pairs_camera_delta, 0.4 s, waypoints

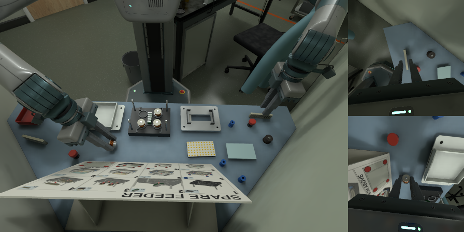R -217 91 593, 33 54 77, 7 -83 55, 27. L 344 -27 654, -2 56 83, -6 83 -56, 22. Base. Camera 578, 2 -56 -83

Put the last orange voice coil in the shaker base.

R: position x=+3 y=+0 z=-2 rotation rx=+2.3 ry=-31.6 rz=+21.3 grip=-27 | L: position x=+0 y=+0 z=+0 rotation rx=+0.0 ry=-0.1 rz=+0.0
